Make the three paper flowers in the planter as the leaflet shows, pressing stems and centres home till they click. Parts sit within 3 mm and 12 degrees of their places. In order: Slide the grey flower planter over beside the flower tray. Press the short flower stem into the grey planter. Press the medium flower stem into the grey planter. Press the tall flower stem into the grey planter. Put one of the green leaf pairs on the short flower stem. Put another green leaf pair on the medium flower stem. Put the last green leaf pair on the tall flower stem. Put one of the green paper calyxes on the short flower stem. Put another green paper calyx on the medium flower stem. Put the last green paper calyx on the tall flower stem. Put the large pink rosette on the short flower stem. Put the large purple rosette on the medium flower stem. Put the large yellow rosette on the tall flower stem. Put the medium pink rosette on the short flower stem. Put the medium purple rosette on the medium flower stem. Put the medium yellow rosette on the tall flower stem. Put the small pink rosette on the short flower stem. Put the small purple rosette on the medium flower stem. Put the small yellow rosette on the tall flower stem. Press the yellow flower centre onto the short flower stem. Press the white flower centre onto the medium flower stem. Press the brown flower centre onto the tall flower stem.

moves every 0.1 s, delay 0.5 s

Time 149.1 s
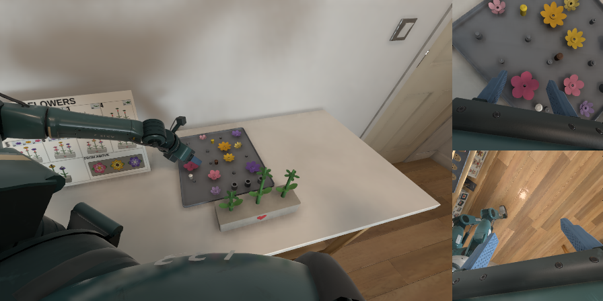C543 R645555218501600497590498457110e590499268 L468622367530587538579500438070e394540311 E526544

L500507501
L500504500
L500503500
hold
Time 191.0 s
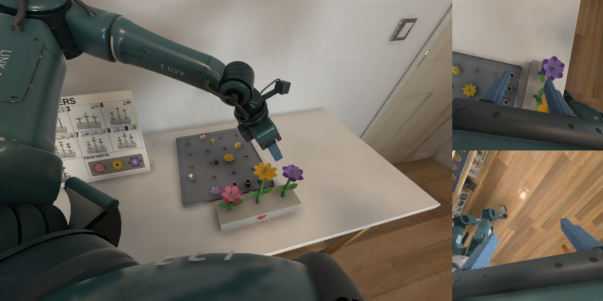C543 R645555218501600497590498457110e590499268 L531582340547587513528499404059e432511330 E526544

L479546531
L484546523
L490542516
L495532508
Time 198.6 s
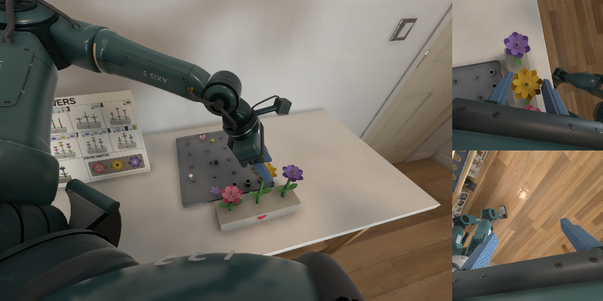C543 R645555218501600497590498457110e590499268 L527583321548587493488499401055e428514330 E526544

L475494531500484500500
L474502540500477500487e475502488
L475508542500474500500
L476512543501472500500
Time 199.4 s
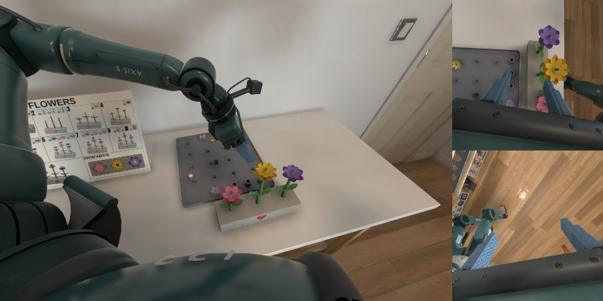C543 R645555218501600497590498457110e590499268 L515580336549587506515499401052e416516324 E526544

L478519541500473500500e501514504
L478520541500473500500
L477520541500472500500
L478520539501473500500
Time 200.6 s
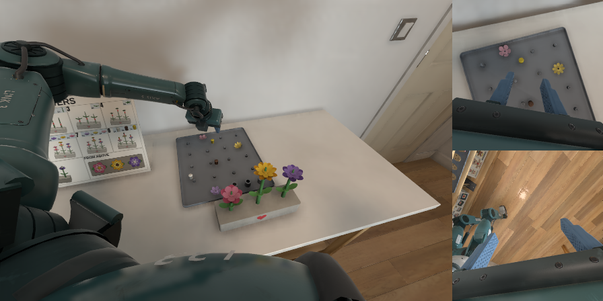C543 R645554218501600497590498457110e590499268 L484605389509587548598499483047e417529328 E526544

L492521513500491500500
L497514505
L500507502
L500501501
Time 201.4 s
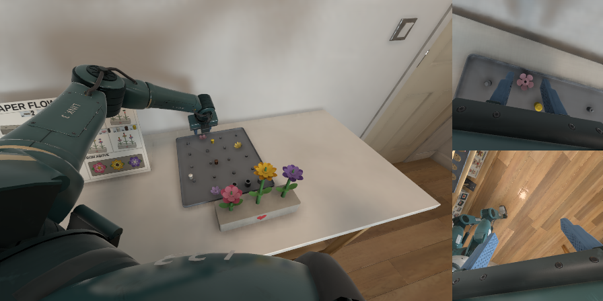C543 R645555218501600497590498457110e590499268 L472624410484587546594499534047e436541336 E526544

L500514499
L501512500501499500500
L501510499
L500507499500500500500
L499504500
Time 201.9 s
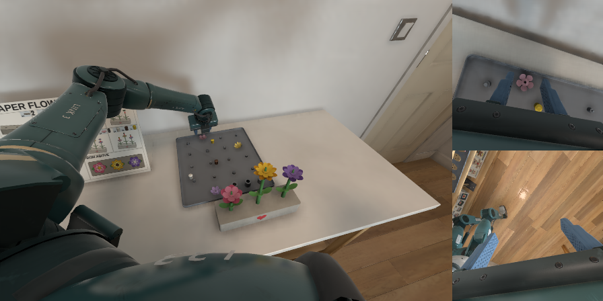C543 R645555218501600497590498457110e590499268 L472624410484587546594499534047e437541336 E526544

L500503500
hold
hold
L500500500500500500483
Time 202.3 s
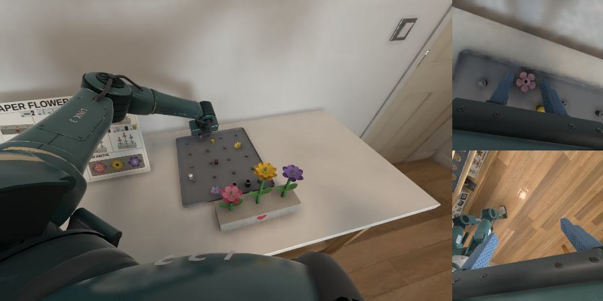C543 R645555218501600497590498457110e590499268 L473630410483587546594499535047e438544336 E526544

hold
hold
hold
L500499500
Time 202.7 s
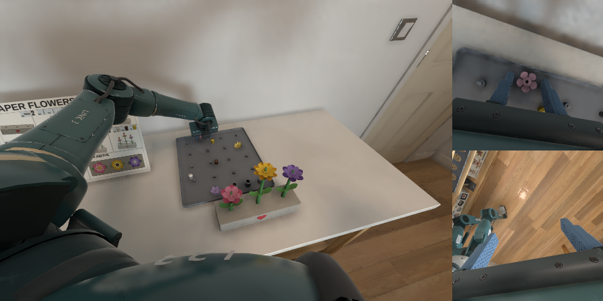C543 R645555218501600497590498457110e590499268 L472631410484587546594499534047e439545336 E526544

L500497500
L500493500
L500490500
L500487500
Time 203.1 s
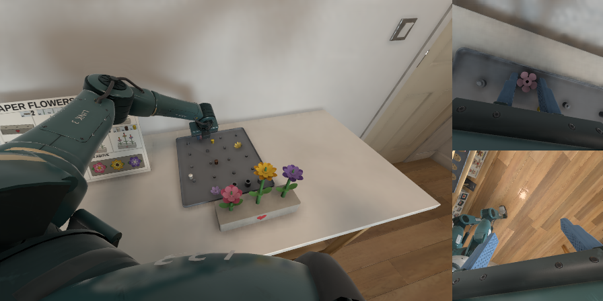C543 R645555218501600497590498457110e590499268 L472631410484587546594499535034e439545336 E526544

L500488500
L500490500
hold
L500498500
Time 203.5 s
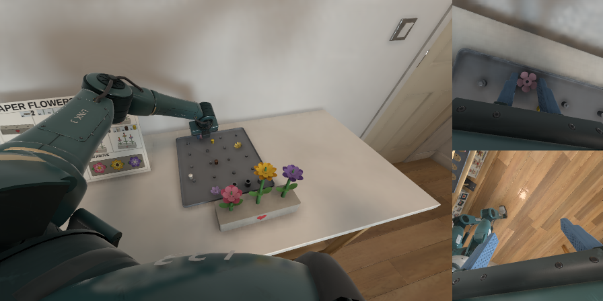C543 R645555218501600497590498457110e590499268 L472630409484587546594499534034e438544336 E526544

hold
hold
L504490490500505500500
L508480479500511500500
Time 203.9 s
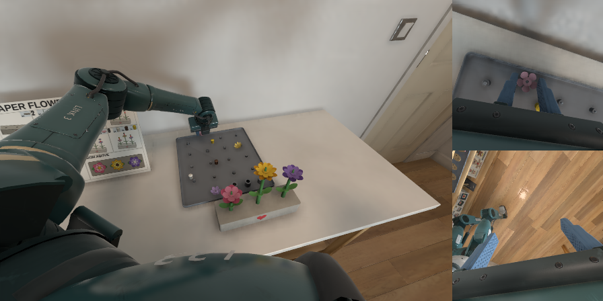C543 R645555218501600497590498457110e590499268 L472625410484587546594499534034e436542336 E526544

L510477472500519500500
L512480467500525500500e469482489
L514483464499528500500e468489487
L515484463499529500500e467498485
L514485464500529500500
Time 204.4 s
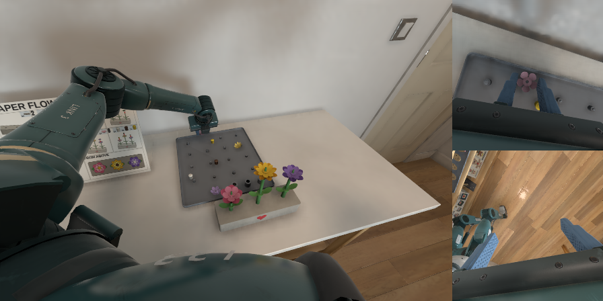C543 R645555218501600497590498457110e590499268 L473623408485587547595499532034e434540335 E526544

L514485463500529500500
L515485462500529500500
L515486460499529500500
L515486460499530500500
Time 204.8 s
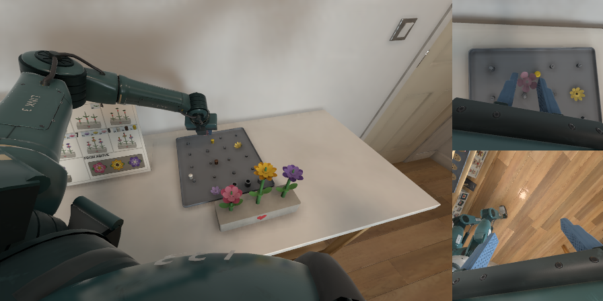C543 R645555218501600497590498457110e590499268 L478613394502587549600500498034e421533331 E526544

L515486460499529500500e488495490
L515487460500529500500
L515488460500529500500
L514489459499529500500
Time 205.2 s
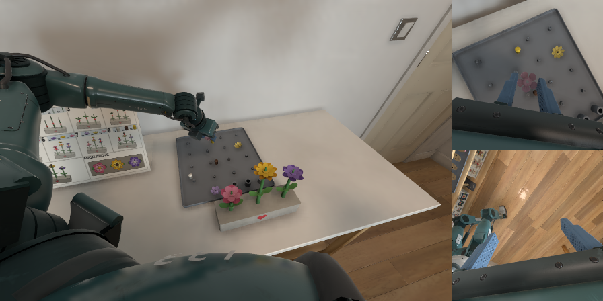C543 R645554218501600497590498457110e590499268 L485606378522587544590500456034e409532324 E526544

L513489458499529500500
L512488458500529500500
L512489458500529500500
L511490457499529500500e505494503
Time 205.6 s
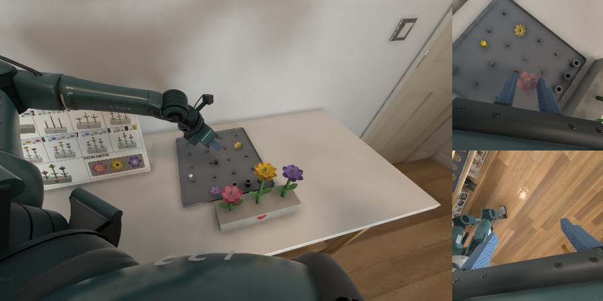C543 R645555218501600497590498457110e590499268 L492600361539587530562500421034e403531319 E526544

L511492457499529500500
L511494457500527500500
L510498459500524500500
L507505471500516500500
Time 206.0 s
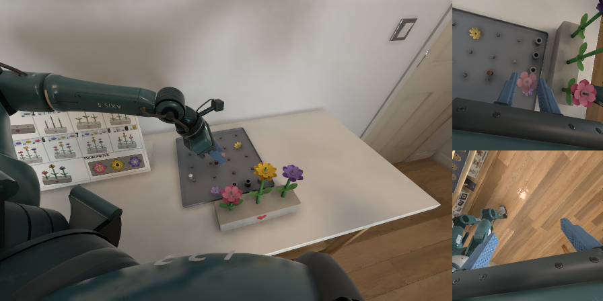C543 R645555218501600497590498457110e590499268 L499595340548587509517500401034e401531317 E526544

L504510484
L502508493499501500500
hold
hold
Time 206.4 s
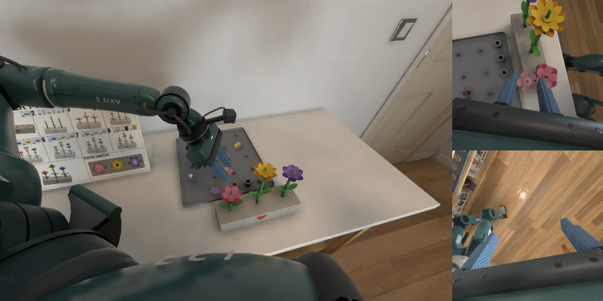C543 R645555218501600497590498457110e590499268 L504592324548587490480500402034e403529319 E526544

hold
L500501501
L500502501
L500503501
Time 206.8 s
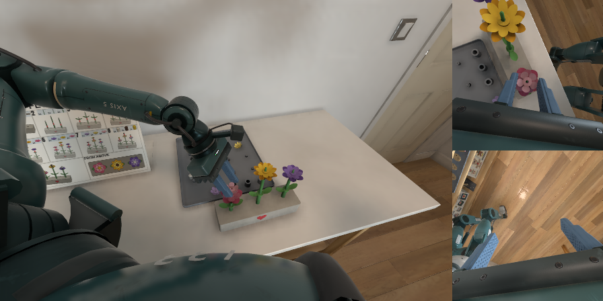C543 R645555218501600497590498457110e590499268 L506594315546587483466499406034e407529322 E526544

L500504501501500500500
L500506500
L500506499
L500506500
L500506500
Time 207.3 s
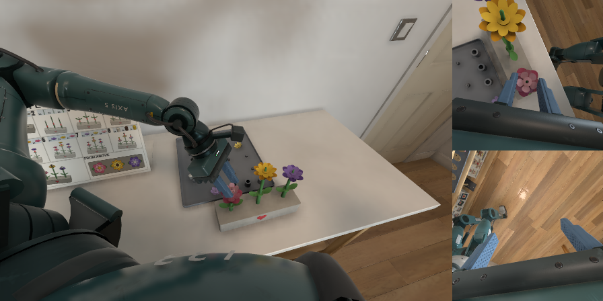C543 R645555218501600497590498457110e590499268 L506595315546587483466499406034e407529322 E526544

L500506500
L500504500
hold
hold
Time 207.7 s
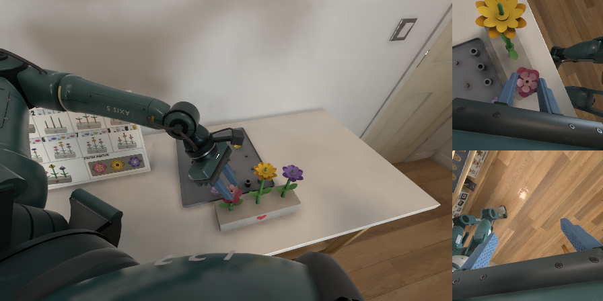C543 R645555218501600497590498457110e590499268 L506597315546587484466500406034e407530322 E526544

L500500500500500500514
L500500500500500500513
hold
hold
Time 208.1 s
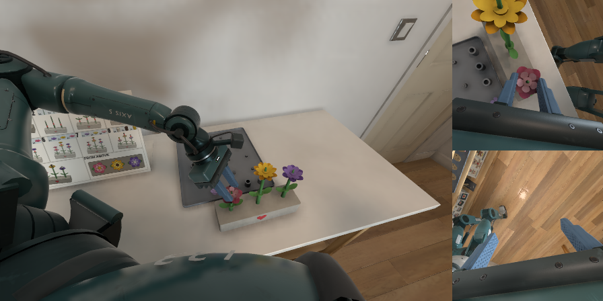C543 R645555218501600497590498457110e590499268 L506599315546587484466500406034e408531323 E526544

L500500501
L495497507
L488492516500502500500
L485496521500510500500e490499493
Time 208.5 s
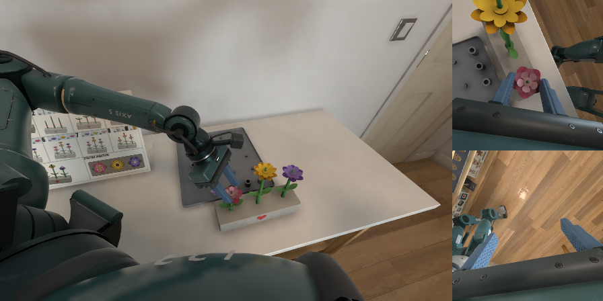C543 R645555218501600497590498457110e590499268 L506599315546587484466500406047e408531323 E526544

L486505523500519500500
L489511522499525500500
L491515519500527500500
L492518517500527500500
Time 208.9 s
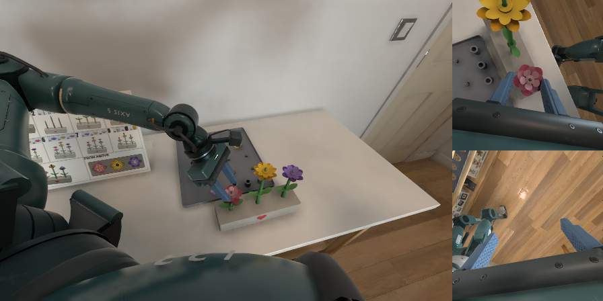C543 R645555218500600497590498457110e590499268 L504598317546587483466500406047e407531322 E526544

L491520515500528500500
L492522513501528500500
L492524511501528500500e526506514
L494527509500526500500
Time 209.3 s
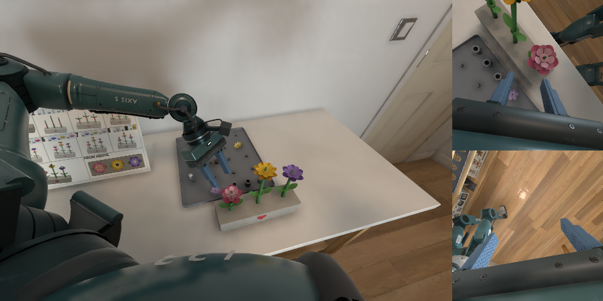C543 R645554218501600497590498457110e590499268 L499600327539587470440499420047e406532322 E526544

L495530507500525501500
L496527504501518500500
L498521502501508500500
L499513500
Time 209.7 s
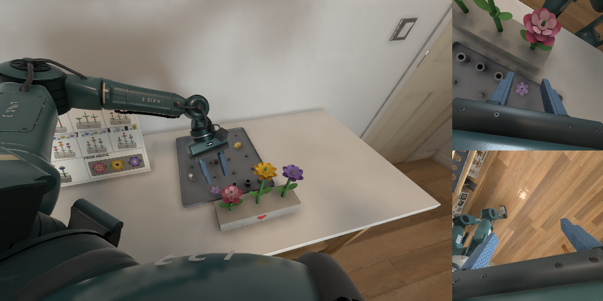C543 R645554218501600497590498457110e590499268 L495610333524587457413500451047e415536328 E526544

L500506500
hold
hold
L499505500
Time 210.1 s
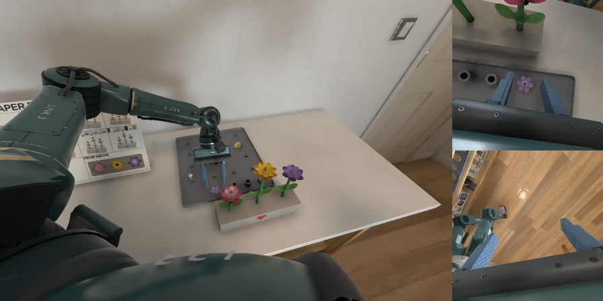C543 R645554218501600497590498457110e590499268 L493621335509587452402500480047e426540333 E526544

L499510500
L500513500
L500512500
L500509500
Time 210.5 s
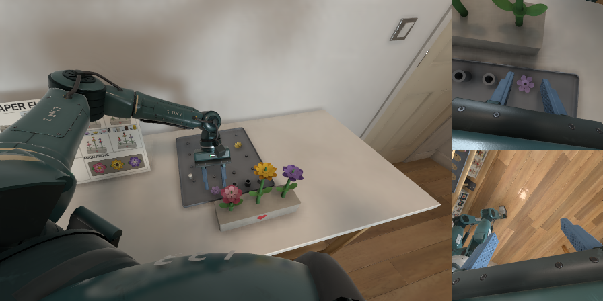C543 R645554218501600497590498457110e590499268 L493624335509587452402499481047e427542333 E526544

L500507500
L501505501
hold
L500501500
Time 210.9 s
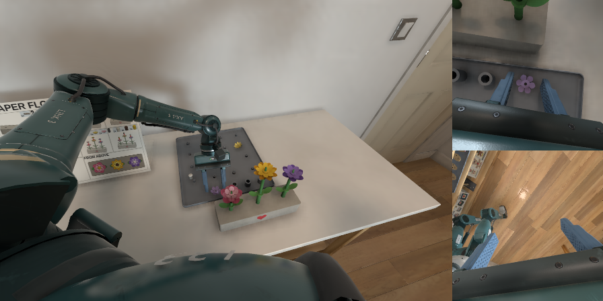C543 R645554218501600497590498457110e590499268 L493628335509587452402499481047e428544333 E526544

L500501500500500500484
hold
L500500500
hold
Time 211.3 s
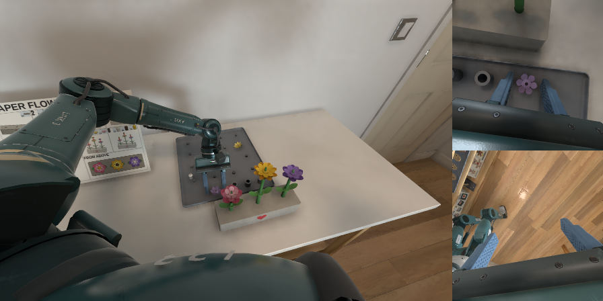C543 R645554218501600497590498457110e590499268 L493631335509587452402499481047e429546334 E526544

L500499500
L500496500
L500493500
L500490500
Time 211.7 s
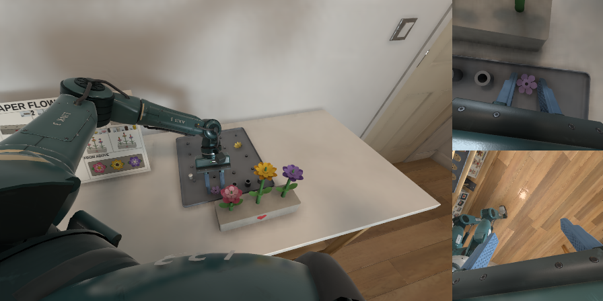C543 R645554218501600497590498457110e590499268 L493631335509587452402499481035e429546334 E526544

L500488499
L500488499
L500490500
hold
L500498500
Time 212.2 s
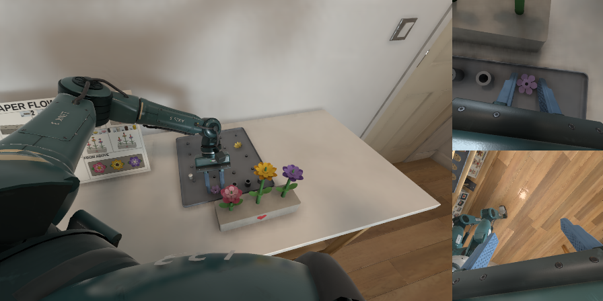C543 R645554218501600497590498457110e590499268 L493630335509587452402499481035e428545334 E526544

hold
hold
L504487502500498500500e499490500
L510472504500494500500
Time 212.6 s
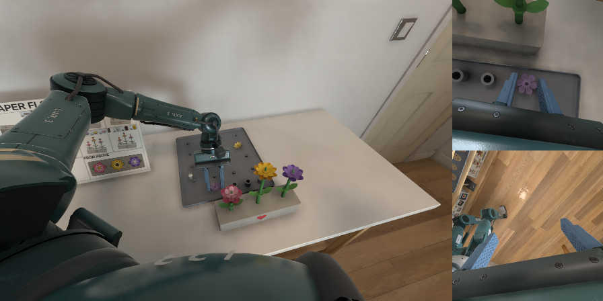C543 R645554218501600497590498457110e590499268 L493625335509587452402499481035e427543333 E526544

L520459507500486500500
L528452507500478500500
L533450506500475500500
L536451505500474500500e503476499
L538454502500475500500
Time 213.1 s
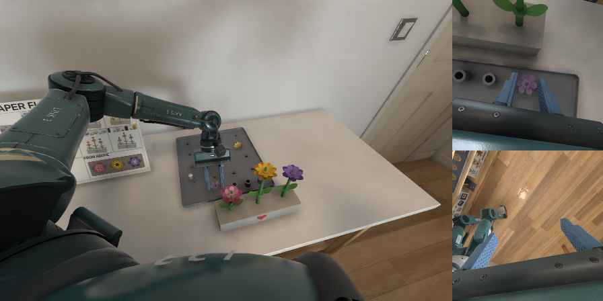C543 R645554218501600497590498457110e590499268 L494622335510587452402499479035e427541333 E526544

L541456500500475499500
L544460495500475499500
L547466490500474500500e521474500
L551478483500474500500e528473500
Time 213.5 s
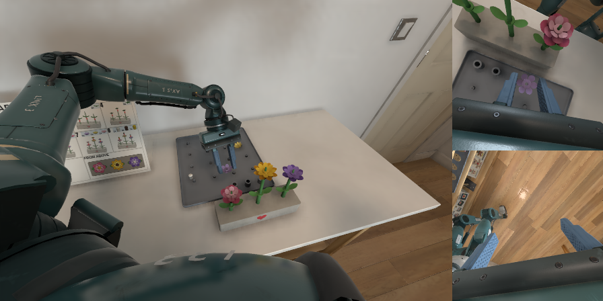C543 R645554218501600497590498457110e590499268 L507600339525588458415499448035e427530333 E526544

L551490478500475499500e534474499
L541506476500479499500e533479498
L530517478499483499500e530484497
L517521486499490499500e520494499
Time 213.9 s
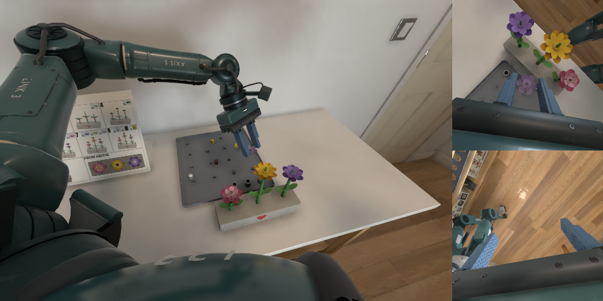C543 R645555218501600497590498457110e590499268 L523583339537587469436500423035e431523333 E526544

L507519493500496500500e512501501
L501511498
L500504499
hold
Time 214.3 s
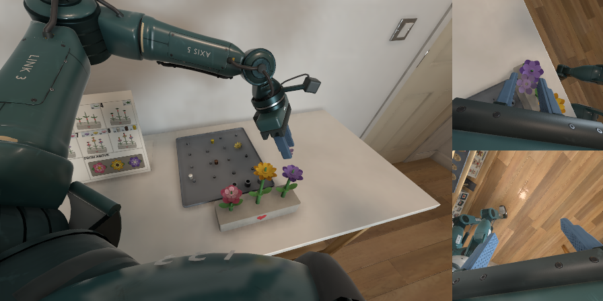C543 R645555218501600497590498457110e590499268 L543578330546588484468500405035e444512333 E526544

hold
hold
L499501501
L498502501
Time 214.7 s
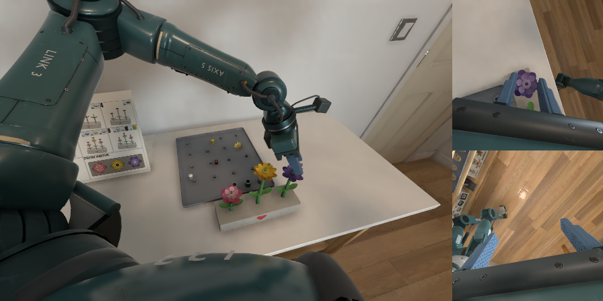C543 R645555218501600497590498457110e590499268 L548586326548587488477500403035e451511332 E526544

L499504500
L500505500
L500506500
L500506500
L500505499
L500505500
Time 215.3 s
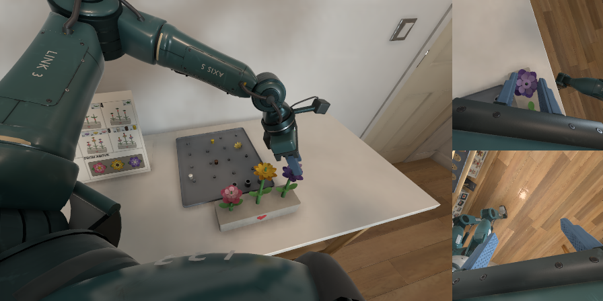C543 R645555218501600497590498457110e590499268 L548586326547587488477499403035e451511333 E526544

L500504500
hold
L499501500
hold
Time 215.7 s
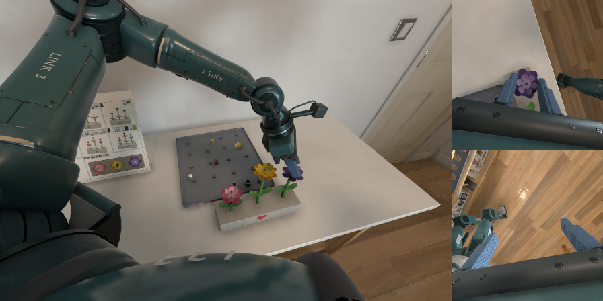C543 R645555218501600497590498457110e590499268 L548589326547587488477499403035e451512333 E526544

L500500500
L500500500500500500514
L500500500500500500513
hold
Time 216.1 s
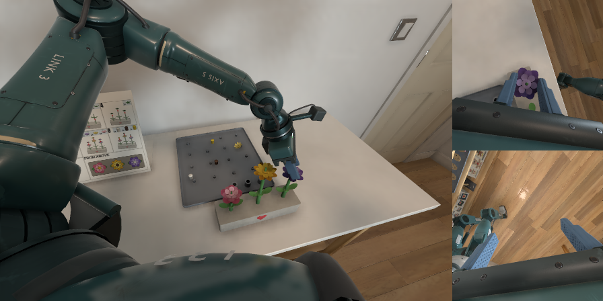C543 R645555218501600497590498457110e590499268 L548590326548587488477500403035e452513333 E526544

hold
hold
L494493505
L485485513500499500500
L477488529500497499500
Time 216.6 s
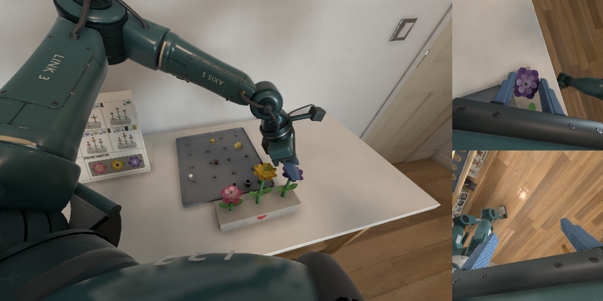C543 R645555218501600497590498457110e590499268 L548590326548587488477500403045e451513333 E526544

L472498544500495497500
L472510553501494496500
L475518554501494495500
L478522553501494495500e483523501
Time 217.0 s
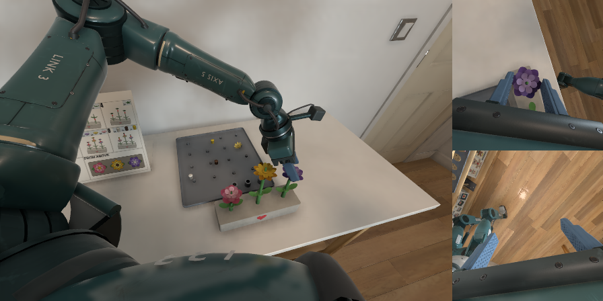C543 R645555218500600497590498457110e590499268 L546589327547587488477499403048e450513333 E526544

L479525553501493496500e488523501
L481527552502493496500
L481530552502493496500
L482532551502493496500
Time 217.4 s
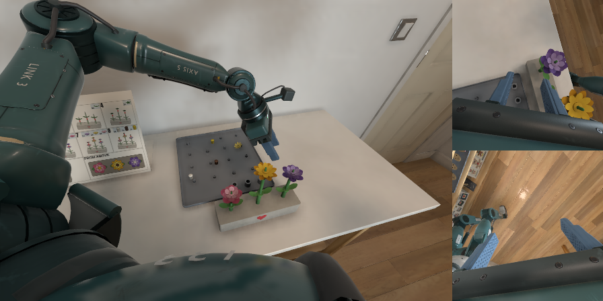C543 R645555218501600497590498457110e590499268 L535588344552585492483501401048e436518333 E526544

L483533548502493496500
L485533543502493496500
L488532537502494496500
L493528525502496497500
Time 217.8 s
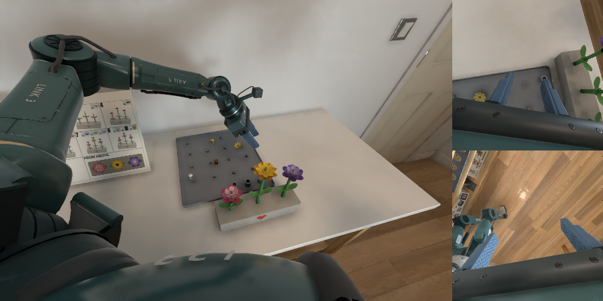C543 R645554218501600497590498457110e590499268 L525600370558581500494504400048e430533334 E526544

L497523513501498499500
L499513505
L501504501
hold
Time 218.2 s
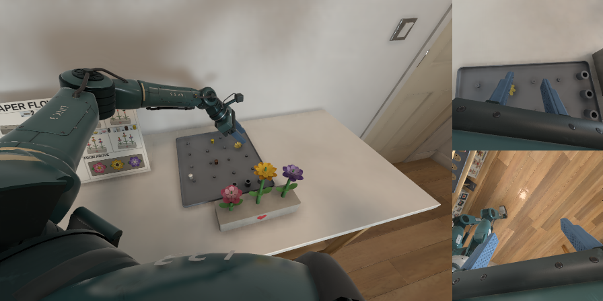C543 R645554218501600497590498457110e590499268 L518613388562578506503505400048e432544335 E526544

hold
L500505501
L500511501501500501500
L500513500
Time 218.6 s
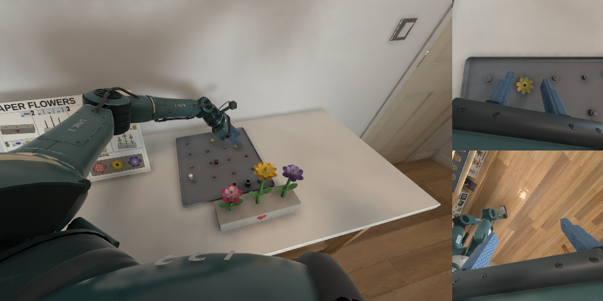C543 R645554218501600497590498457110e590499268 L515622395564576509507506400048e436552335 E526544

L500512500500500501500
L500510500
L501508500
L500505500
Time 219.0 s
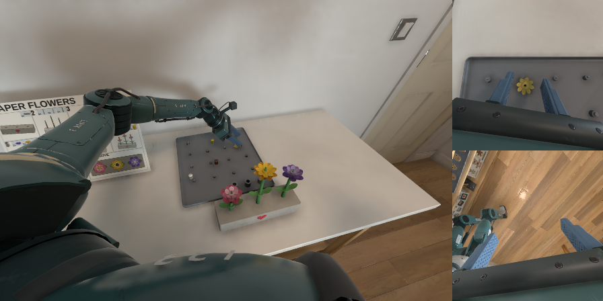C543 R645554218501600497590498457110e590499268 L515623396564576510507507400048e437553335 E526544

L500502500
hold
hold
L500500500501500500483
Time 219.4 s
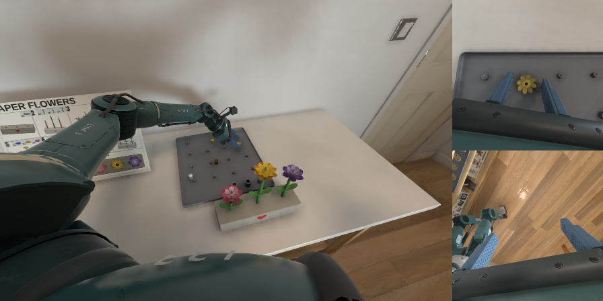C543 R645554218501600497590498457110e590499268 L515628396563577510507507401048e439556335 E526544

hold
L500500500
hold
hold
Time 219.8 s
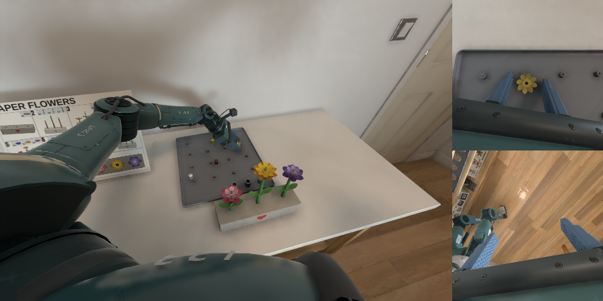C543 R645554218501600497590498457110e590499268 L515630396563577510507507401048e439557334 E526544

L500497500
L500493500
L500489501
L500488500
L500489500
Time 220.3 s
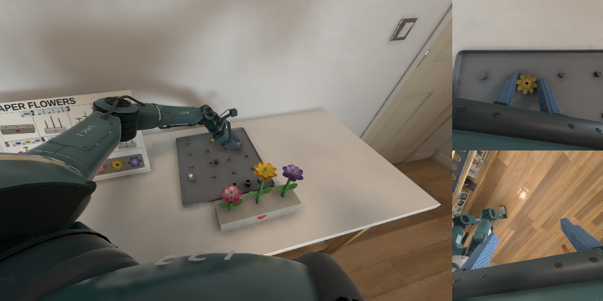C543 R645554218501600497590498457110e590499268 L515630396563577511507508401035e439556334 E526544

L500490500
L500494499
hold
hold
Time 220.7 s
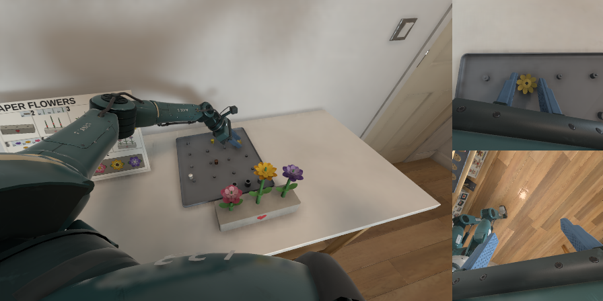C543 R645554218501600497590498457110e590499268 L516626396563577511507508401035e438555335 E526544

L501489493499500501500e495487501
L503478484499499502500e490473502
L504469473499497504500e486462501
L505466464497496506500
